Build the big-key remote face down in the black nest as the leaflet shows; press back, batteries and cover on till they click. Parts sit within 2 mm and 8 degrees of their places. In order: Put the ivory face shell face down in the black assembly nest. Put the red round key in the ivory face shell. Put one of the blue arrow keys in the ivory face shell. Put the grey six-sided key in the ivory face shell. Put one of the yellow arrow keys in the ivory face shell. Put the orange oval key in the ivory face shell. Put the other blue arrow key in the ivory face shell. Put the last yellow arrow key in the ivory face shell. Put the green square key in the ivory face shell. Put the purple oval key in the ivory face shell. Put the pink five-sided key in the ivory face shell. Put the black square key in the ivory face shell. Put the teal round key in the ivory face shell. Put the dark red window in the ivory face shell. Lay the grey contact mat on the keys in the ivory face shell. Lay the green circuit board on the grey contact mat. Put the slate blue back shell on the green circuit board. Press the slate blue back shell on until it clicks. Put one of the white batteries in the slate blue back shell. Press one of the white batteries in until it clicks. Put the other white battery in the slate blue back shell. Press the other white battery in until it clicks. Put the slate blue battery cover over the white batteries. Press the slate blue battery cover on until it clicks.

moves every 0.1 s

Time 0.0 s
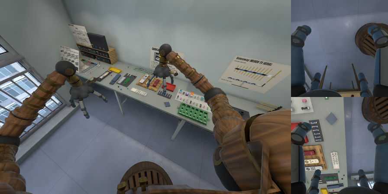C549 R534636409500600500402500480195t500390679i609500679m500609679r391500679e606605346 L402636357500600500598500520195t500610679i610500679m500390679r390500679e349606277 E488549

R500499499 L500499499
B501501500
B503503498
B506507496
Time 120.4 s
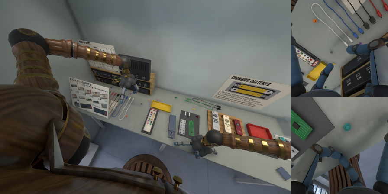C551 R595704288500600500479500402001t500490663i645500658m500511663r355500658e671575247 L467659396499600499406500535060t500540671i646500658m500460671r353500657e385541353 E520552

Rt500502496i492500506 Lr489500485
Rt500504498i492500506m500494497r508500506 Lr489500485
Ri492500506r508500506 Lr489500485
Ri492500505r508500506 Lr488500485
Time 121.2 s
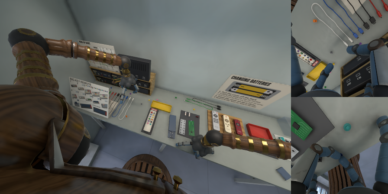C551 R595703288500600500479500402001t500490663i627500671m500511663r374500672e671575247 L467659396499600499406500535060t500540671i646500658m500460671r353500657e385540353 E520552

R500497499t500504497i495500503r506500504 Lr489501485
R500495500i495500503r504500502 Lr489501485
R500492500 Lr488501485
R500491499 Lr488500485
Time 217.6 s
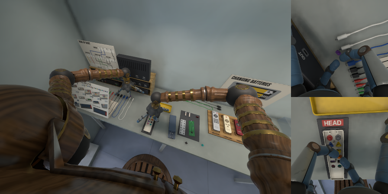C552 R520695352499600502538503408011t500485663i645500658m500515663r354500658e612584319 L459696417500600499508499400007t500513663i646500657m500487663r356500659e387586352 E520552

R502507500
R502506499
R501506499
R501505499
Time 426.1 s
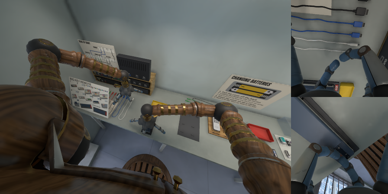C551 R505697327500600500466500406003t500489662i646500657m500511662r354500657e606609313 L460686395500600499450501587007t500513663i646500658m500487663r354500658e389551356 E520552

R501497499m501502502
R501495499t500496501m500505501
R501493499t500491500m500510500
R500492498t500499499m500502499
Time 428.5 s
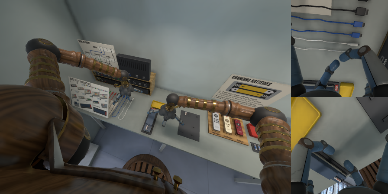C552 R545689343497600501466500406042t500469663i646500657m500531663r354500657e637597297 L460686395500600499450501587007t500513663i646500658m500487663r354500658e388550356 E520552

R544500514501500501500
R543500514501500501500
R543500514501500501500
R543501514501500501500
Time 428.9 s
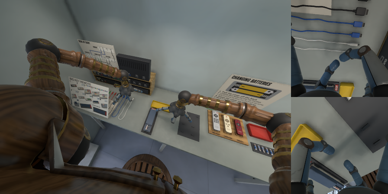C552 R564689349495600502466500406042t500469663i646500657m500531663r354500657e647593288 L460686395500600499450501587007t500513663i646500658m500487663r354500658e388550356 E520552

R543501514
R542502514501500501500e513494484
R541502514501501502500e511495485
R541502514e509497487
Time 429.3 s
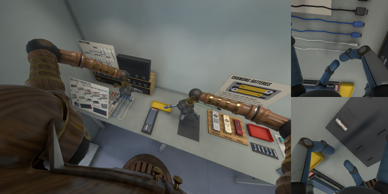C552 R582691356493600503466500406042t500469663i646500657m500531663r354500657e653591280 L460686395500600499450501587007t500513663i646500658m500487663r354500658e388551356 E520552

R538503514501500501500e507499490
R533509512e503503494
R527515510e499506498
R520515507
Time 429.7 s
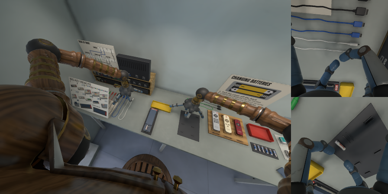C552 R595696362492600503466500406042t500469663i646500657m500531663r354500657e655592276 L460686395500600499450501587007t500513663i646500658m500487663r354500658e388551356 E520552

R513511504
R506506501
hold
hold
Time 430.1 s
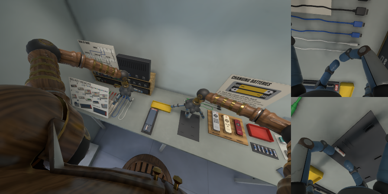C552 R598698363492600503466500406042t500469663i646500657m500531663r354500657e655594276 L460686395500600499450501587007t500513663i646500658m500487663r354500658e388551356 E520552

hold
R500500499
R500502499
R500503499
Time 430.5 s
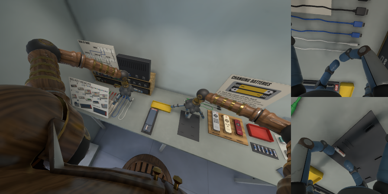C552 R598699363492600503466501406042t500469663i646500657m500531663r354500657e655594276 L460686395500600499450501587007t500513663i646500658m500487663r354500658e388551356 E520552

R500504499
R500505499
R501506499500501500500
R501505499
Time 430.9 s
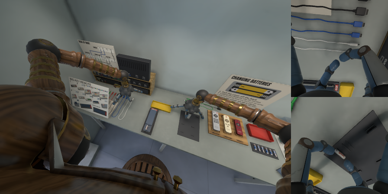C552 R598702363492600503465500406042t500469663i646500657m500531663r354500657e654595276 L460686395500600499450501587007t500513663i646500658m500487663r354500658e388551356 E520552

R500504498
R499503498
R500502499
hold
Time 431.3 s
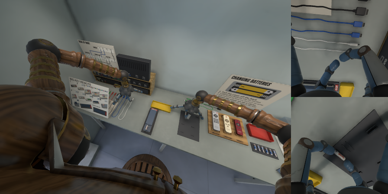C552 R598703363492600503465500406042t500469663i646500657m500531663r354500657e654596276 L460686395500600499450501587007t500513663i646500658m500487663r354500658e388551356 E520552

hold
Rt500503500m500497500
Rt500505500m500495500
Rt500505500
Rt500505500m500495500
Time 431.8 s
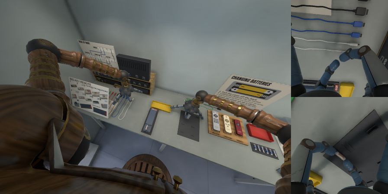C552 R598703363492600503465500406036t500472663i646500657m500528664r354500657e654596276 L460686395500600499450501587007t500513663i646500658m500487663r354500658e388551356 E520552

Rt500500499i499500502m500498498r501500502
Ri498500502r503500503
Ri496500504r505500504
Rt500501499i494500505m500499499r505500504
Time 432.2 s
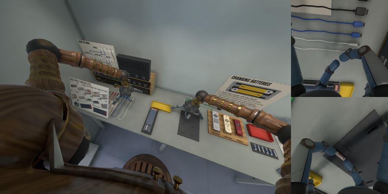C552 R598703363492600503465500406036t500472663i644500660m500527662r358500661e654596276 L460686395500600499450501587007t500513663i646500658m500487663r354500658e388551356 E520552

hold
Ri496500503r502500502
hold
hold
R500498499
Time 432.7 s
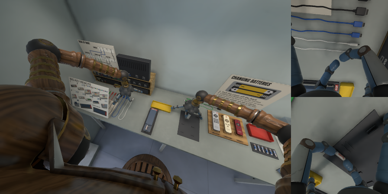C552 R598703363492600503465500406036t500472663i639500663m500528663r360500663e654596276 L460686395500600499450501587007t500513663i646500658m500487663r354500658e388551356 E520552

R500497499
R500495499
R500493499
R500492499
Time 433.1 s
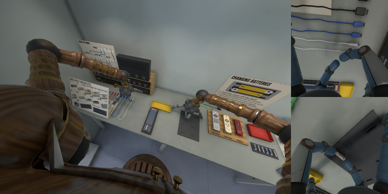C552 R598701363492600504465501406036t500472663i639500663m500528663r361500663e654595276 L460686395500600499450501587007t500513663i646500658m500487663r354500658e388551356 E520552

R500491499
R501490498
R501490498
R500490499
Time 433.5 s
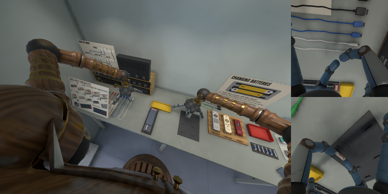C552 R598697362492600504465501406036t500472663i639500663m500528663r361500663e655594275 L460686395500600499450501587007t500513663i646500658m500487663r354500658e388551356 E520552

R499491499
R500494499
hold
hold
hold
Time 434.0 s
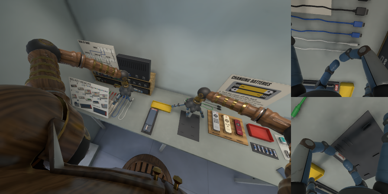C552 R598695363492600503465501406036t500472663i639500663m500528663r361500663e656592275 L460686395500600499450501587007t500513663i646500658m500487663r354500658e388551356 E520552

R493494497t500502499i498500501m500498499r502500502
R485490495i496500503r504500503e498495507
R477489492i495500503r503500502e496495509
R470490489i496500503r501500500e494498510
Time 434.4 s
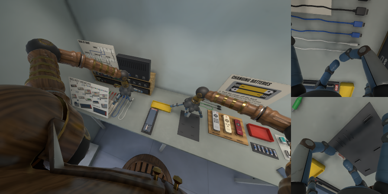C552 R592692361492600503465501406036t500472662i636500666m500528663r364500666e655591277 L460686395500600499450501587007t500513663i646500658m500487663r354500658e388551356 E520552

R466493487499500500500r502500501e492501512
R463497484i498500502r504500502e490503514
R462498483499500499500e489505515
R461498482e488506516
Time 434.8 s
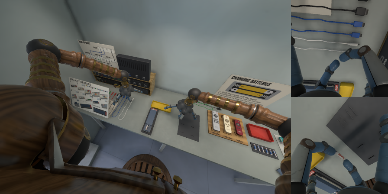C552 R576690355493600503465500406036t500472662i633500668m500528663r368500668e652591282 L460687395500600499450501587007t500513663i646500658m500487663r354500658e388551356 E520552

R460498480499499499500
R461498479
R460499479499500499500
R459500479
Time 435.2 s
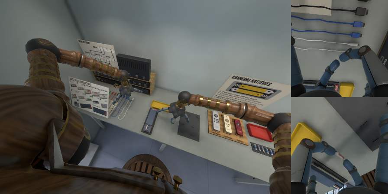C552 R559689346495600502465500406036t500472662i632500668m500528663r368500668e646593289 L460686395500600499450501587007t500513663i646500658m500487663r354500658e388550356 E520552

R459500479500500499500
R460500480500499499500
R460500480499499499500
R460500481499500499500
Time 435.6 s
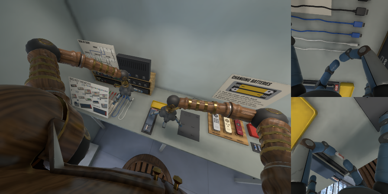C552 R541689338497600501466500406036t500472662i632500668m500528663r368500668e637598297 L460686395500600499450501587007t500513663i646500658m500487663r354500658e388550356 E520552

R460499482
R461499482500500499500
R461499483e467506521
R462500485499499499500
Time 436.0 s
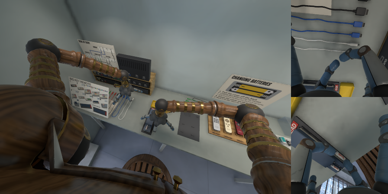C552 R523689330499600501465500406036t500472662i632500668m500528663r368500668e624602306 L460686395500600499450501587007t500513663i646500658m500487663r354500658e388551356 E520552

R466502487
R471505490500500500500
R479506493
R486507495
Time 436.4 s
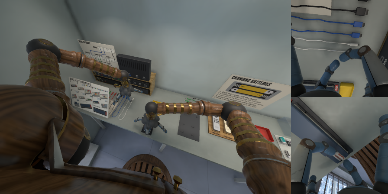C552 R510691326500600500466500406036t500472662i632500668m500528663r368500668e612606311 L460686395500600499450501587007t500513663i646500658m500487663r354500658e389551356 E520552

R493505497
hold
hold
hold
